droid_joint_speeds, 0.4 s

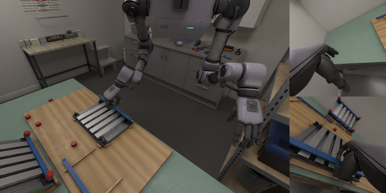R joints -43 -4 119 -36 -49 53, 221 -324 65, 2 -5 -100, 77 -64 5, 4, tips 16 32 108, 22 58 110, 5 45 63, -12 43 56, -28 40 51. L joints -5 -4 131 -3 -89 -2, 410 260 214, 0 0 -100, -100 0 0, 96, tips 15 12 123, 26 -105 124, 5 -106 125, -16 -106 122, -40 -102 103. Torso joints 655. Base. Camera 825 -12 634, -79 -15 -60, -20 98 2

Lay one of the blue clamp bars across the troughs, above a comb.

[0.01, 0.00, -0.02, -0.01, 0.01, 0.01, 1.00, 0.000, 0.000, 0.000, 0.000, 0.000, 0.000, 0.000, 0.000, 0.000, 0.000, 0.000, 0.000, 0.000, 0.000, 0.000, 0.00, 0.00, 0.00, 0.00, 0.00, 0.00, 0.00, 0.000, 0.000, 0.000, 0.000, 0.000, 0.000, 0.000, 0.000, 0.000, 0.000, 0.000, 0.000, 0.000, 0.000, 0.000, 0.000, 0.000, 0.000, 0.000]
